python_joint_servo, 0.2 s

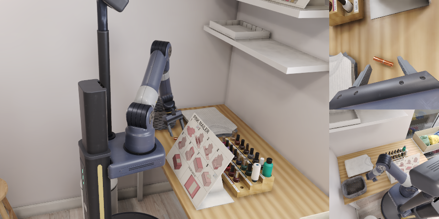R joints -45 53 99 -37 41 -17, 392 208 59, 21 -35 -91, -98 -10 -19, 76. Torso joints 534. Base. Camera -482 -1271 1034, 42 80 -44, 89 -45 4
arm.servo_j([-0.787, 0.921, 1.731, -0.652, 0.711, -0.299])
arm.gripper.move(0.076)
torso.move(0.534)
base.move(0.000, 0.000, 0.000)

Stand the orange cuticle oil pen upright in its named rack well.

arm.servo_j([-0.843, 0.941, 1.735, -0.755, 0.765, -0.290])
arm.gripper.move(0.073)
